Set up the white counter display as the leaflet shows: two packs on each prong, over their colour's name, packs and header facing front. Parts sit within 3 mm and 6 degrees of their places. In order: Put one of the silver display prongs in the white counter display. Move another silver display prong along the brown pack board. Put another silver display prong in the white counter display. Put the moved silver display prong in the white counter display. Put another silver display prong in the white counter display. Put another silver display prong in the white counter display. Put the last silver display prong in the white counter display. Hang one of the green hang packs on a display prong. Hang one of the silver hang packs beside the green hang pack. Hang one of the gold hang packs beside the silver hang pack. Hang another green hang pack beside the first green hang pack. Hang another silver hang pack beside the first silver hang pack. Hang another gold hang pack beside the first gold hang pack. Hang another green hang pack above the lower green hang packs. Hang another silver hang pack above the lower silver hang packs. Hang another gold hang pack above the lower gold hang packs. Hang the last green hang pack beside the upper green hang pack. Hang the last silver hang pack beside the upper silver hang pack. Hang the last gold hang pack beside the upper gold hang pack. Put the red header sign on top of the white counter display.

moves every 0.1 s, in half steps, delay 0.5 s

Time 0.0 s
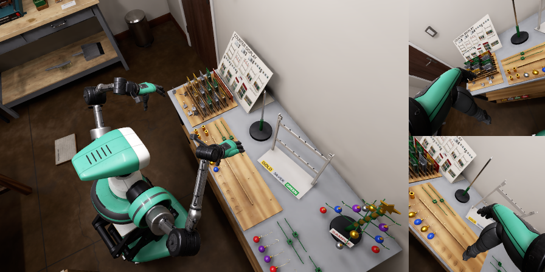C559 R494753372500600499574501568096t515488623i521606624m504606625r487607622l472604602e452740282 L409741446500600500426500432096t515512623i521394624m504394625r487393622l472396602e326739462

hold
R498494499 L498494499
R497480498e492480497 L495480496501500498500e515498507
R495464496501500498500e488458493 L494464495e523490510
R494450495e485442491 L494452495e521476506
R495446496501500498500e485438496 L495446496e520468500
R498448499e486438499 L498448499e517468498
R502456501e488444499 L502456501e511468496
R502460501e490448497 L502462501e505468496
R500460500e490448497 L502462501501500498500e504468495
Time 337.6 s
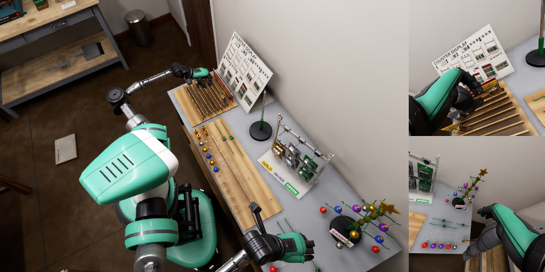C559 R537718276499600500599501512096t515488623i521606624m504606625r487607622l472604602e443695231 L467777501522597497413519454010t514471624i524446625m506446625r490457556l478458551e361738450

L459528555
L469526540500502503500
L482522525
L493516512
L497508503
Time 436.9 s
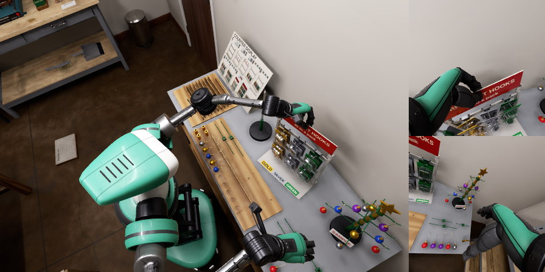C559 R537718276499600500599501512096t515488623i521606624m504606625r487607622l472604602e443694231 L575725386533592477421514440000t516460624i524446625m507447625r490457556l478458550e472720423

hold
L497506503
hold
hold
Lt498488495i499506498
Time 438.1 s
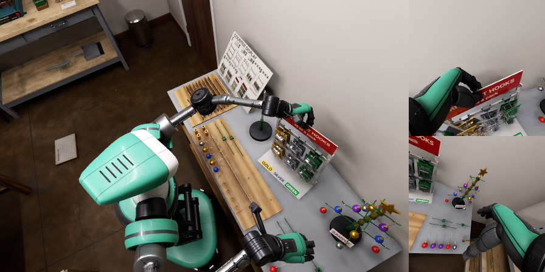C559 R537718276499600500599501512096t515488623i521606624m504606625r487607622l472604602e443694231 L575726386533591477421514440000t516460624i524446625m507447625r490457556l478458550e472720424

L501500501
L499504501
L499508501
L499508501
L499506501
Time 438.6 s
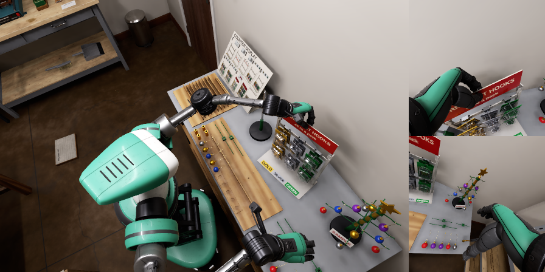C559 R537718276499600500599501512096t515488623i521606624m504606625r487607622l472604602e443694231 L576725386533592477421513440000t516460624i524446625m507448625r490457556l478458550e472720423

hold
hold
hold
L500502503
L500498503
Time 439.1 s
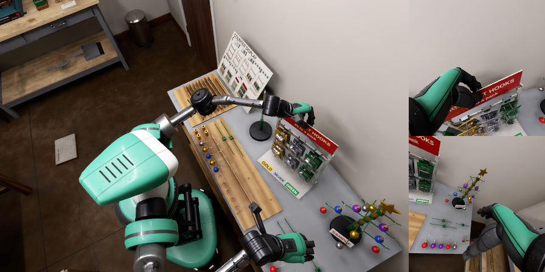C559 R537718276500600500599500512096t515488623i521606624m504606625r487607622l472604602e443694231 L576726386533591477421514440000t516460624i524446625m507448625r490457556l478458550e472720423

L497494500499502499500
L494492497497504494500e492496515
L496492498
L497494500499502499500
hold
hold
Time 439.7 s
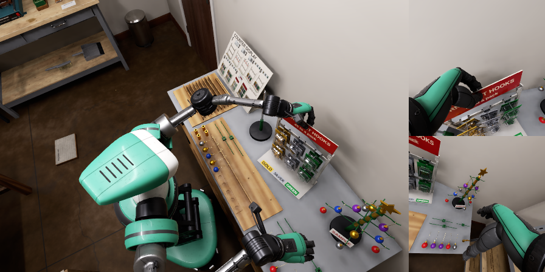C559 R537718276499600500599501512096t515488623i521606624m504606625r487607622l472604602e443694231 L576725386533591476421514441000t516460624i524446625m507448625r490457556l478458550e472720423

hold
hold
L500496500
L500494500
L499494501
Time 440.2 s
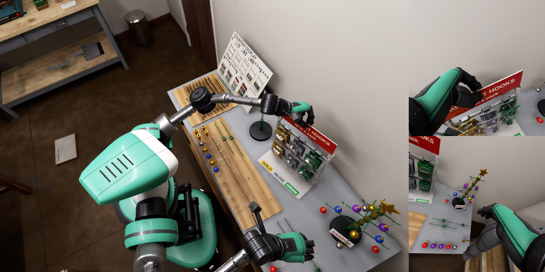C559 R537718276500600500599501512096t515488623i521606624m504606625r487607622l472604602e443694231 L575724386535590475420515442000t516460624i524446625m507448625r490457556l478458550e471720425

L497498503
hold
hold
L499506501
L497510500
hold
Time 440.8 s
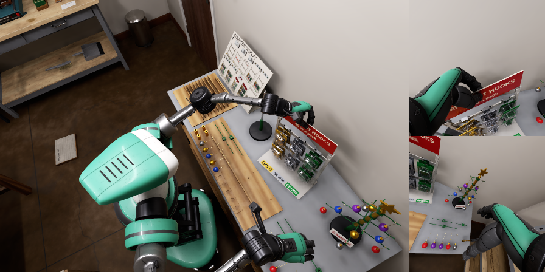C559 R537718276499600500599501512096t515488623i521606624m504606625r487607622l472604602e443694231 L575723386535590475420514442000t515460624i524446625m507448625r490457556l478458550e471720425

L500502503
hold
hold
hold
hold
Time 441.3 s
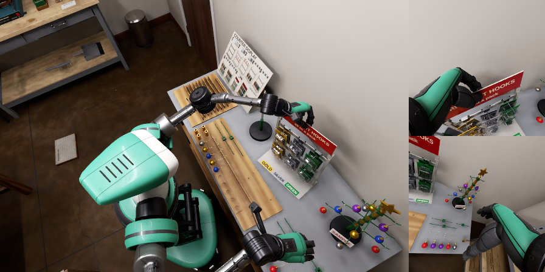C559 R537718276499600500599501512096t515488623i521606624m504606625r487607622l472604602e443694231 L575725385535590475420515442000t516460624i524446625m507448625r490457556l478458550e471720426

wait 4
L497496503
L500492503
L500492503499496499500
L500494500499492499500
hold
hold
hold
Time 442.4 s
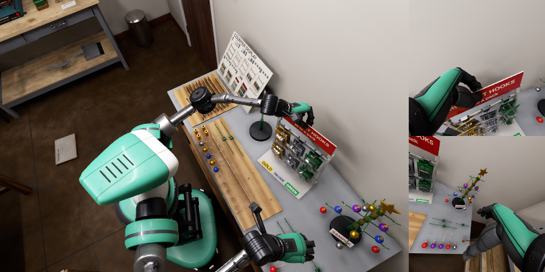C559 R537718276499600500599501512096t515488623i521606624m504606625r487607622l472604602e443694231 L575724386535590475420515442000t516460624i524446625m507448625r490457556l478458550e471720425

hold
Lt500488495
hold
hold
hold
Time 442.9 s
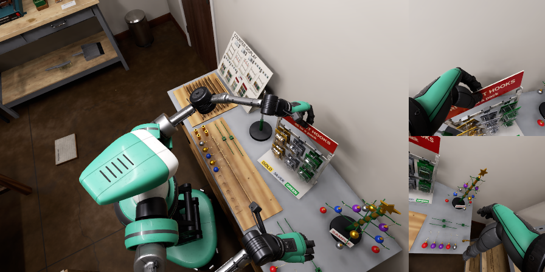C559 R537718276499600500599501512096t515488623i521606624m504606625r487607622l472604602e443694231 L575724386536590476422515439000t515460624i524446625m507448625r490457556l478458550e471720424

L500498500
L500496500
hold
L499498501
hold
L499500501
L499506501
L499510501
hold
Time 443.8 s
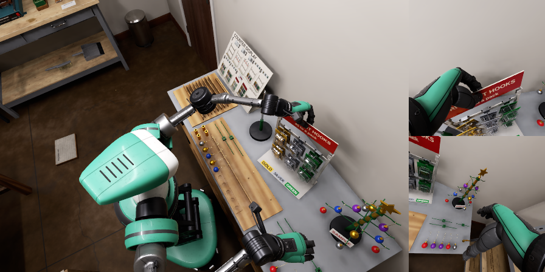C559 R537718276499600500599501512096t515488623i521606624m504606625r487607622l472604602e443694231 L575723386536590476422515439000t516460623i524446625m507448625r490457556l478458550e471719424

L500502500
hold
hold
hold
L499498501
hold
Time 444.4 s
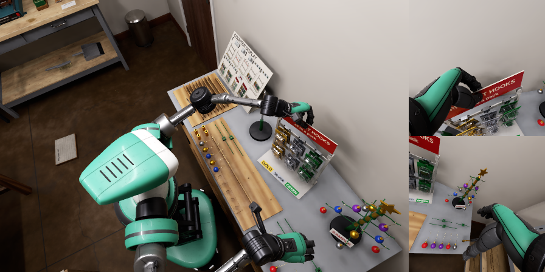C559 R537718276499600500599501512096t515488623i521606624m504606625r487607622l472604602e443694231 L575725386536590476422515439000t516460623i524446625m507448625r490457556l478458550e471720425

hold
L499502501
L499516501
L499528501
L497522503
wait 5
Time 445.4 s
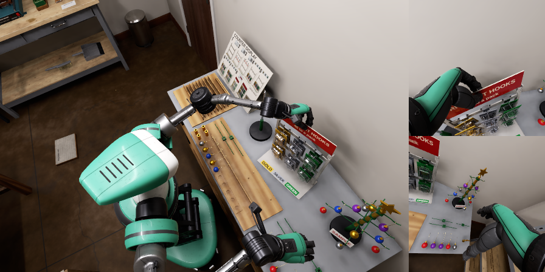C559 R537718276499600500599501512096t515488623i521606624m504606625r487607622l472604602e443694231 L575728386536590475422515439000t516460623i524446625m507448625r490457556l478458550e471722427

L500506503501498501500
L501512501504498502500
L500516500506500503500
L500514500504500504500
L500508500
hold
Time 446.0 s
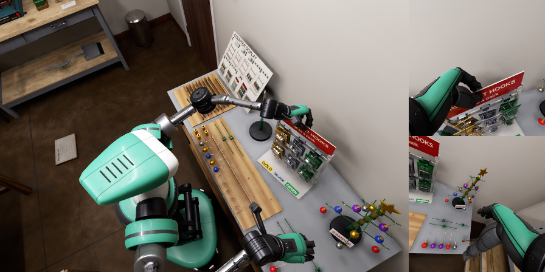C559 R537718276499600500599501512096t515488623i521606624m504606625r487607622l472604602e443694231 L575729386536590476422515439000t516460623i524446625m507448625r490457556l478458550e471722426

hold
hold
hold
Lt500494498i499503499m499504498
Lt499500500i500501500m500501500
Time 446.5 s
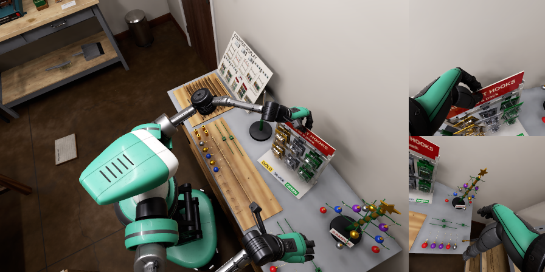C559 R537718276499600500599501512096t515488623i521606624m504606625r487607622l472604602e443694231 L575732386534591479422515439000t516461624i524446625m507447625r490457556l478458550e472723425

Lt500501500i500499500m500499500
Lt500501500i500498500m500498500
Lt500502500i500497500m500498500
Lt500503500i500497500m500497500
Lt500509500i500491500m500489500r500500503l500501503
Lt499510500i500490500m500488500r500501503
Lr500502507l501502506
Lm499496500r500501504l501501503
Lt500501501l501502503
Lr500500502l501501503
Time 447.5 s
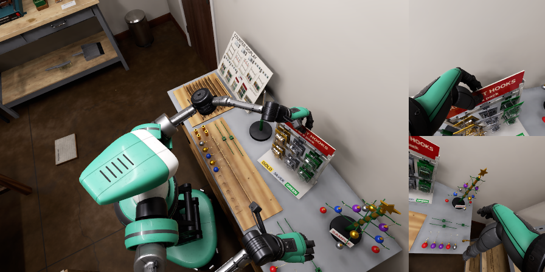C559 R537718276499600500599501512096t515488623i521606624m504606625r487607622l472604602e443694231 L575732386534592479422515439006t516464624i524442625m507444625r490457556l478458551e472723425

hold
Lr500500502
L499496501r500500502l500500501
L499490501
L500482500
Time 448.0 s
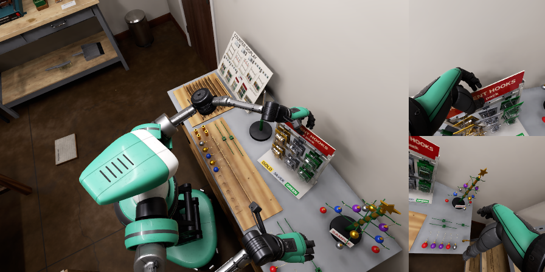C559 R537718276499600500599501512096t515488623i521606624m504606625r487607622l472604602e443694231 L575732386534592479422515439025t515473625i524433625m506433625r490459563l479461558e472723425

L499476499r500501501
L497472497
L497466497
L484468498
L469472502e485482517
L446480512
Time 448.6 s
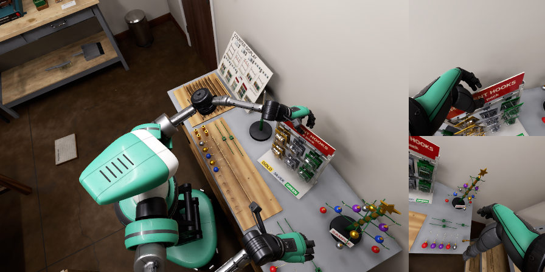C559 R537718276499600500599501512096t515488623i521606624m504606625r487607622l472604602e443694231 L575729386534592478422515439025t515473625i524433625m506433625r490459565l479461559e472722424

L424492524
L410500535
L401508543
L402512545
L408512542e436512566
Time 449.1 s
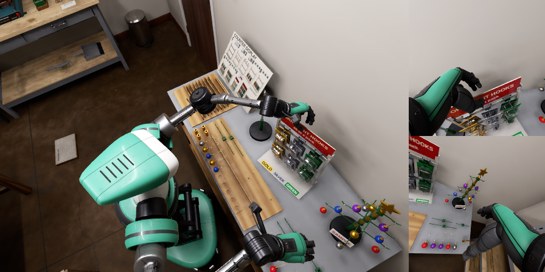C559 R537719276499600500599501512096t515488623i521606624m504606625r487607622l472604602e443695231 L569722386534592479422515439025t515473625i524433625m506433625r490460566l479461559e469718428

L421512536e443508551
L437508529
L454510521
L471504513
L486504508
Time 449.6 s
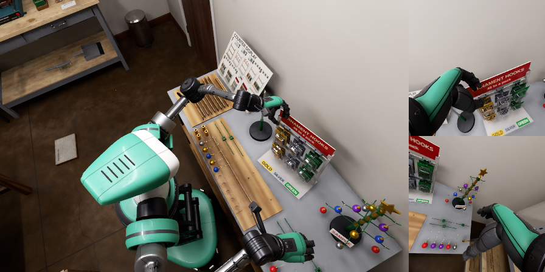C559 R537718276499600500599501512096t515488623i521606624m504606625r487607622l472604602e443695231 L546723396535591478422516439025t515473625i524433625m506433625r490460566l479461559e454723448

L494500503501500501500
hold
hold
hold
hold
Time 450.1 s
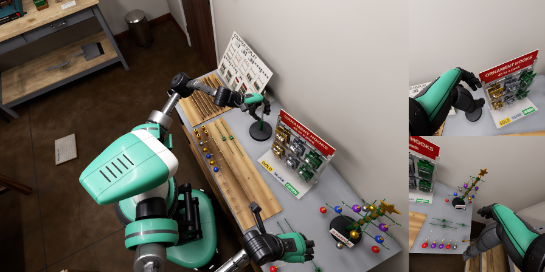C559 R537718276499600500599501512096t515488623i521606624m504606625r487607622l472604602e443694231 L533725402535591478422515439025t515473625i524433625m506433625r490460566l479461559e446725455

hold
hold
hold
hold
hold
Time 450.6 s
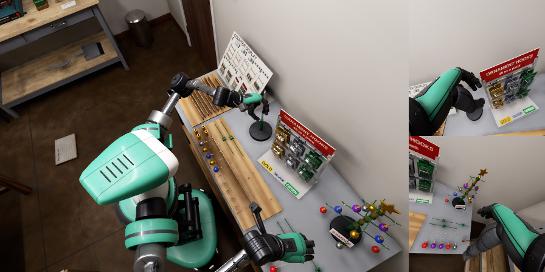C559 R537718276499600500599501512096t515488623i521606624m504606625r487607622l472604602e443694231 L533725402534592479422515439025t515473625i524433625m506433625r490460566l479461559e446725455

hold
hold
hold
hold
hold
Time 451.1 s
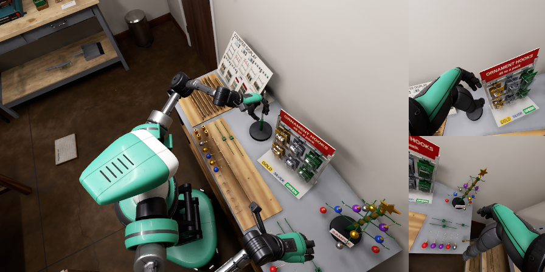C559 R537718276500600500599501512096t515488623i521606624m504606625r487607622l472604602e443694231 L533725402534592479422515439025t515473625i524433625m506433625r490460566l479461559e446725455

done
